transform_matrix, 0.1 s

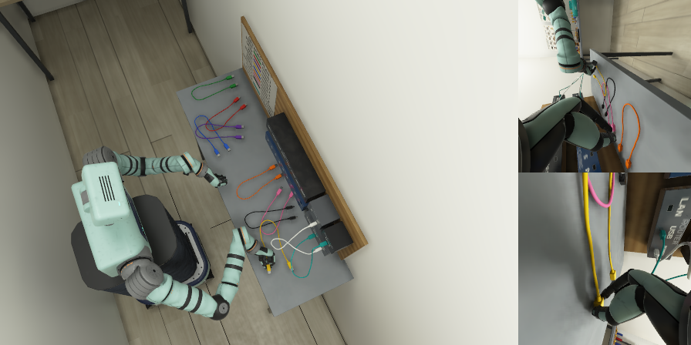R 478 -343 862, -21 -68 -70, 96 -30 1, 1, tips 13 30 104, 15 52 106, 6 37 60. L 462 68 949, 70 7 -71, -10 99 0, 0, tips 12 -33 104, 13 -47 105, 5 -36 62. Base. Camera 323 -502 2576, 17 31 -94, 90 -43 2
right matrix: 0.211 0.955 -0.206 0.478 0.670 -0.295 -0.681 -0.343 -0.712 0.006 -0.703 0.862; gripper: 0.001; thumb: 0.013 0.030 0.104; index: 0.015 0.052 0.106; middle: 0.006 0.037 0.060
left matrix: -0.702 -0.103 0.705 0.462 -0.074 0.995 0.072 0.068 -0.709 -0.001 -0.706 0.949; gripper: 0.000; thumb: 0.012 -0.033 0.104; index: 0.013 -0.047 0.105; middle: 0.005 -0.036 0.062
base: 0.000 0.000 0.000

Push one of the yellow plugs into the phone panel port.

right matrix: 0.206 0.956 -0.210 0.478 0.675 -0.294 -0.677 -0.342 -0.709 -0.002 -0.705 0.859; gripper: 0.000; thumb: 0.015 0.049 0.096; index: 0.017 0.031 0.096; middle: 0.006 0.037 0.057
left matrix: -0.702 -0.103 0.704 0.462 -0.074 0.995 0.072 0.068 -0.708 -0.001 -0.706 0.949; thumb: 0.012 -0.032 0.104
